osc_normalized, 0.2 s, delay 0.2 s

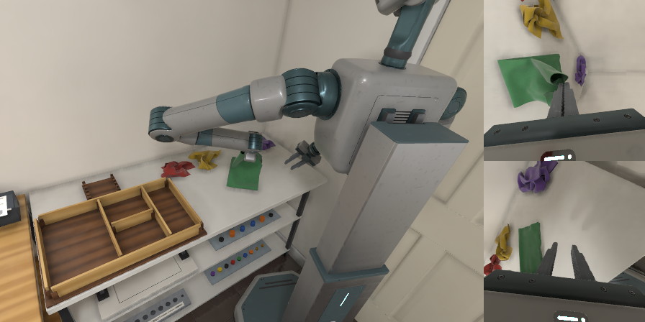R 494 -28 79, 47 33 -82, -43 -72 -54, 34. L 472 217 186, 75 -21 -62, 60 -16 78, 3. Base. Camera -566 563 855, 79 -24 -56, -21 -97 12

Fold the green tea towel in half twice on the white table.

[0.000, 0.000, 0.000, 0.000, 0.000, 0.000, 0.47, 0.095, -0.026, -0.050, 0.045, 0.159, 0.000, 1.00, 0.000, 0.000, 0.000]
